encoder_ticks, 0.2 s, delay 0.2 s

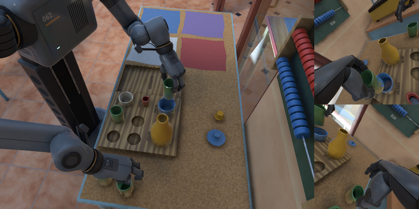R joints 90 97 -122 127 52 -19 43, 514 -284 147, 0 0 -100, 88 47 0, 71, tips 17 3 124, 28 91 125, 6 91 125, -13 40 66. L joints 11 26 -30 132 15 -90 26, 481 98 170, 0 0 -100, -94 35 0, 43, tips 17 -16 124, 26 -78 125, 6 -74 124, -14 -43 56. Torso joints 697. Base. Camera 719 -433 836, -29 51 -81, 87 49 0
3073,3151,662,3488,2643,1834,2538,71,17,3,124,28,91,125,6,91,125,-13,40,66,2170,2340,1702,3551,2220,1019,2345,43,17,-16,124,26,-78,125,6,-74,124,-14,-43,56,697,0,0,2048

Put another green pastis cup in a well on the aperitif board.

2981,3117,696,3433,2524,1870,2639,72,17,3,124,28,91,125,6,91,125,-13,40,66,2161,2316,1591,3602,2169,992,2370,29,19,-35,120,25,-68,124,6,-65,121,-13,-43,56,698,0,0,2048
